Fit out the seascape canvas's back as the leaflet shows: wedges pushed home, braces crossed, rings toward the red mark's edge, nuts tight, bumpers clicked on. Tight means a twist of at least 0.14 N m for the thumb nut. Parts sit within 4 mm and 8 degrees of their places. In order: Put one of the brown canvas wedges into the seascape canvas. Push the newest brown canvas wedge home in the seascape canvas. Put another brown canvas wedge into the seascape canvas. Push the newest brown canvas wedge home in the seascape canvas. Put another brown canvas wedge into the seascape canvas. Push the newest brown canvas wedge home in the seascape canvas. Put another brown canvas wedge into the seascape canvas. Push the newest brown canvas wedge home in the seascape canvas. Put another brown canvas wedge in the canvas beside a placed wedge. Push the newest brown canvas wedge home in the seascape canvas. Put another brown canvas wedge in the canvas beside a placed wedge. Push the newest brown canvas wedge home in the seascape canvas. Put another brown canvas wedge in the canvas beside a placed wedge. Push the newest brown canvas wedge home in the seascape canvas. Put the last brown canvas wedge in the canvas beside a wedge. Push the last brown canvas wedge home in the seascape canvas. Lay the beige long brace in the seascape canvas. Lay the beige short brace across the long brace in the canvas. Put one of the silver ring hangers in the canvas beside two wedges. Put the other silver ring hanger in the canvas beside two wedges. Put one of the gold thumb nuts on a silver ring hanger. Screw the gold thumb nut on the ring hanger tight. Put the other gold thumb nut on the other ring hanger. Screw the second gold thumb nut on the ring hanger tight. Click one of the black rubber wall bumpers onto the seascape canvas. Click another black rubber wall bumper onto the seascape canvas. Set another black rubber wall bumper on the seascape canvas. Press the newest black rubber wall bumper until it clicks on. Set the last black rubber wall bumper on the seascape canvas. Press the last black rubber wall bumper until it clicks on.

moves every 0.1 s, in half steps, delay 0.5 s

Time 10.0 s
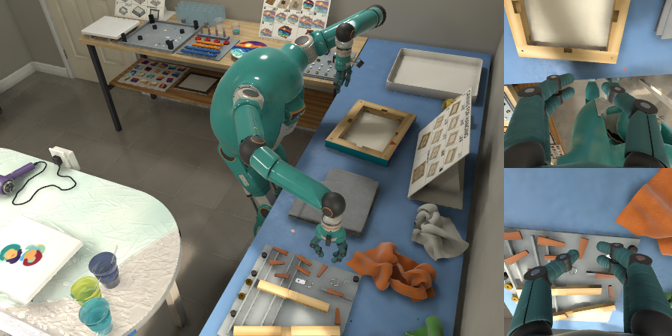C542 R543787463500600500596500471025t500478646i512521647m488521647e487715511 L577742641500600500447500415040t500529646i512472647m488472647e618696702

R495524512
R493538514499498498500
R493544514
R497538508
R498526501
R500514500
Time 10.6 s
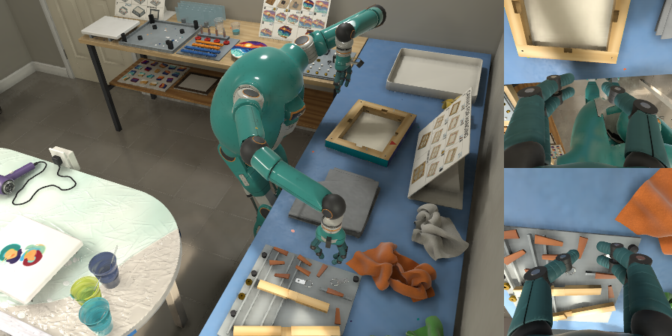C542 R543788462500600500596500471025t500478646i512521647m488521647e488715511 L577742641500600500447500415040t500529646i512472647m488472647e618696702

R500508500
hold
R500502500
hold
hold
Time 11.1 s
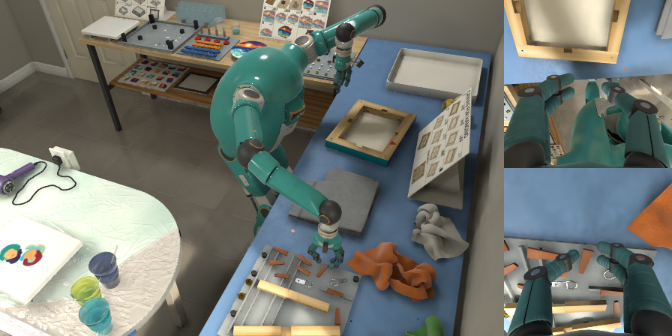C542 R542798465500600499596499472025t500478646i512521647m488521647e485718510 L577742641500600500447500415040t500529646i512472647m488472647e618696702

Rt500504500i500496500m500496500
Rt500505500i500495500m500495500
Rt500505500i500495500m500495500
Rt500505500i500495500m500495500
Rt500505500i500495500m500495500
Rt500505500i500495500m500495500
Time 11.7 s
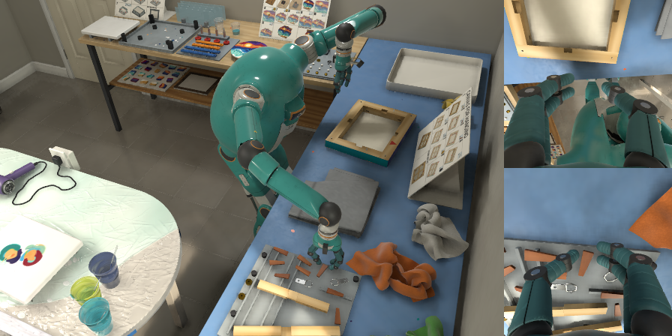C542 R542799465500600500596499472025t500478646i512521647m488521647e486719510 L577742641500600500447500415040t500529646i512472647m488472647e618696702

Rt500505500i500495500m500495500
Rt500505500i500495500m500495500
Rt500505500i500495500m500494500
Rt500505500i500494500m500494500
Rt500502499i500498499m500497499
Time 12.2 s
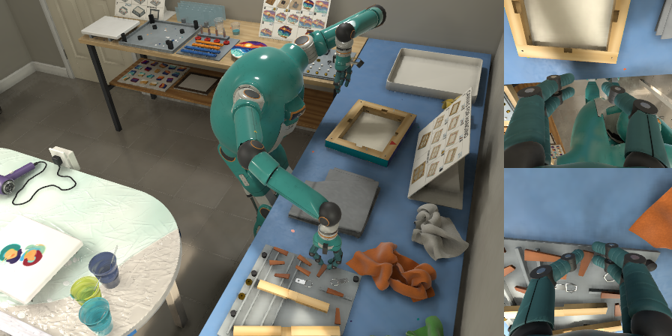C542 R542799465500600500596499472010t500486646i512513647m488513647e486719510 L577742641500600500447500415040t500529646i512472647m488472647e618696702

Rt500505497i500497498m500495497
Rt500508495i500496497m500492495
hold
Rt500508496
hold
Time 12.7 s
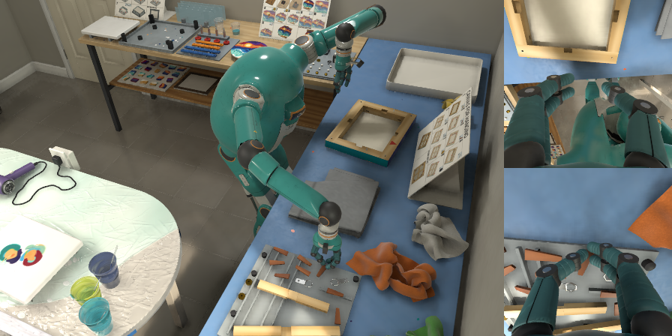C542 R542799465501600499596499472000t500492646i512506647m488509648e486718510 L577742641500600500447500415040t500529646i512472647m488472647e618696702

hold
R500496500
R500490500
R503474503500498500500
R505458509500496500500
R511450522500486500500
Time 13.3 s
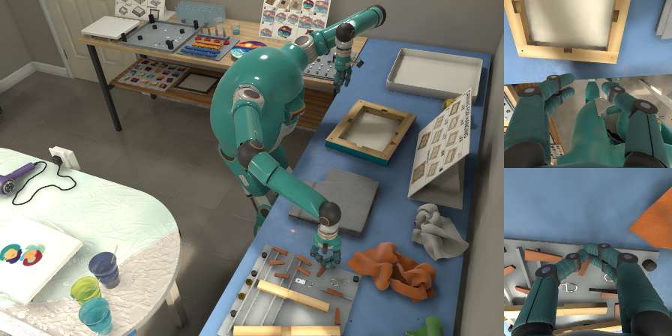C542 R541799465500600499596499472000t500492645i512503644m488510647e486719510 L577742641500600500447500415040t500529646i512472647m488472647e618696702

R521450540502472499500
R534458561502458499500
R542470577500448500500
R547480589501442502500
R549484592501438502500
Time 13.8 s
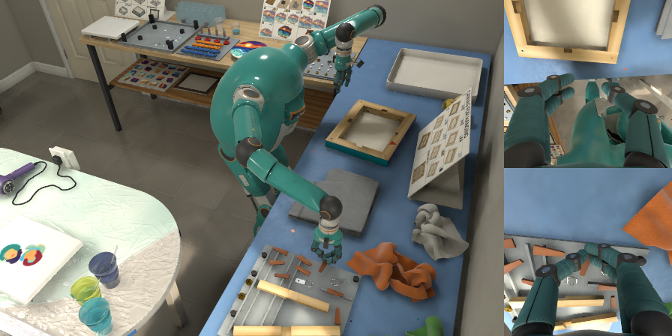C542 R542792466501600499597499474000t500493645i512503644m488510647e484716511 L577742641500600500447500415040t500529646i512472647m488472647e618696702

R551484593502436499500
R551484593502436499500e523490502
R549484595503436500500e534488503
R549484595503436500500e541492505
R551486593502438499500e544496505
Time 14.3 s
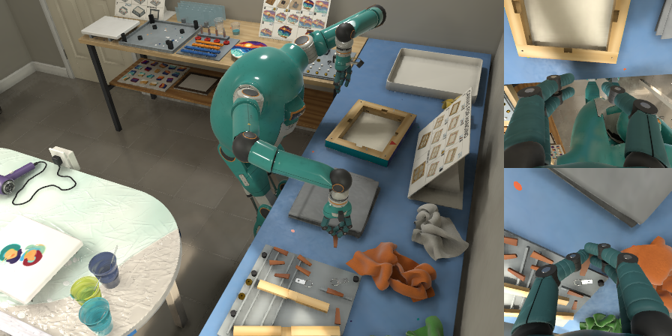C542 R553783486501600500598499520000t500493645i512503644m488510647e482711511 L577742641500600500447500415040t500529646i512472647m488472647e618696702

R551484593502438499500
R549484595501436502500
R551482593501436502500
R551484593503438500500
R551484593503438500500
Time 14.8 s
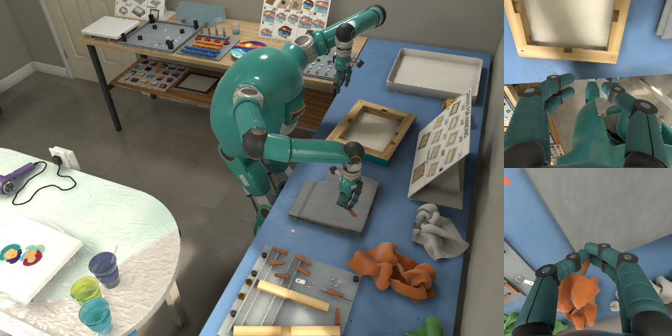C542 R566778513501600502568498574000t500493645i512503644m488510647e490709512 L577742641500600500447500415040t500529646i512472647m488472647e618696702

R551484593502438499500e569496528
R549484592502438499500e571494534
R545486583500444500500e564494535
R537490571501452502500
R527490550502466499500
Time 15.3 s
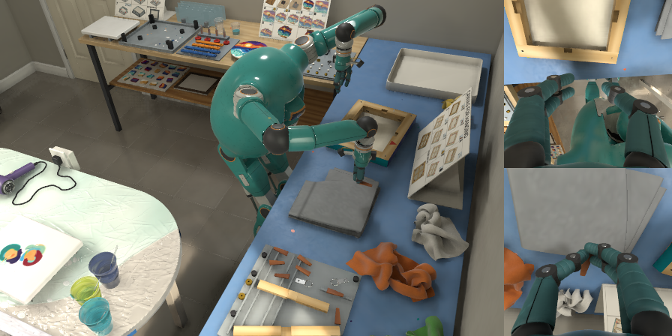C542 R580774539500600503513497599000t500493645i512503644m488510647e506708516 L577742641500600500447500415040t500529646i512472647m488472647e618696702

R515496530500480500500
R506498513500490500500
hold
hold
R500500500
